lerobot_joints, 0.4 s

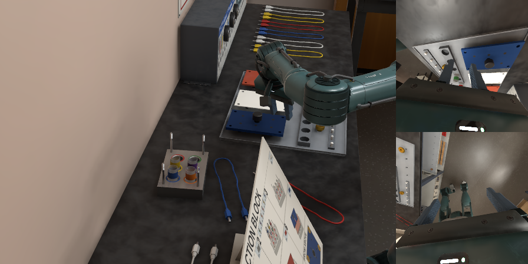R joints 107 41 -70 106 -67 115 -107, 382 -165 327, 0 0 -100, 0 -100 0, 110. L joints 82 105 -88 115 107 -70 128, 328 435 106, 19 -32 -93, 85 53 0, 37. Torso joints 407. Base. Camera -882 1143 889, 79 -31 -52, -35 -94 2
{"right_j1.pos": 107.0, "right_j2.pos": 40.5, "right_j3.pos": -70.2, "right_j4.pos": 105.9, "right_j5.pos": -67.2, "right_j6.pos": 115.0, "right_j7.pos": -107.2, "right_grip.pos": 100, "left_j1.pos": 81.6, "left_j2.pos": 104.8, "left_j3.pos": -87.7, "left_j4.pos": 114.9, "left_j5.pos": 106.7, "left_j6.pos": -69.7, "left_j7.pos": 128.3, "left_grip.pos": 34, "t1.pos": 407.3, "forward.pos": 0.0, "left.pos": 0.0, "turn_left.pos": 0.0}

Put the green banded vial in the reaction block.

{"right_j1.pos": 107.0, "right_j2.pos": 40.5, "right_j3.pos": -70.2, "right_j4.pos": 105.9, "right_j5.pos": -67.2, "right_j6.pos": 115.0, "right_j7.pos": -107.2, "right_grip.pos": 100, "left_j1.pos": 79.9, "left_j2.pos": 87.7, "left_j3.pos": -85.1, "left_j4.pos": 115.4, "left_j5.pos": 102.2, "left_j6.pos": -66.5, "left_j7.pos": 141.4, "left_grip.pos": 34, "t1.pos": 407.2, "forward.pos": 0.0, "left.pos": 0.0, "turn_left.pos": 0.0}
